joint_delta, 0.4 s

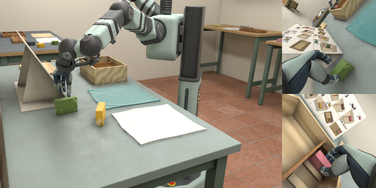R joints 130 -1 51 109 23 7 -29, 440 100 70, 3 0 -100, 65 76 2, 28, tips 13 17 104, 18 58 105, 3 57 104, -10 57 102. L joints 164 64 -75 56 -74 -54 -54, 271 639 87, 0 0 -100, -82 57 0, 46, tips 13 -10 104, 20 -68 106, 5 -69 106, -8 -34 55. Torso joints 656. Base. Camera -284 1452 423, 29 -90 -34, -95 -31 2

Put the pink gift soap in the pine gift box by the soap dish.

R552520524499516429513503t500500500m500504501r500501500 L494500498504500508494501t500500500i500500500m500500500r500500500 B500500500
